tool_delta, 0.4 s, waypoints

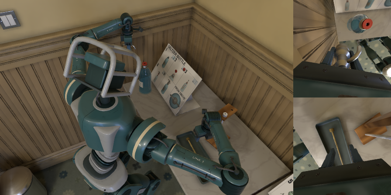R 283 967 632, -3 99 15, 96 -2 29, 45. L -121 779 1174, 0 100 -1, 10 -1 -100, 44. Base. Camera 1863, -1 72 69, 100 1 0

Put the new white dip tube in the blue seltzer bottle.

R469550424498549503500 L500500499500500500490
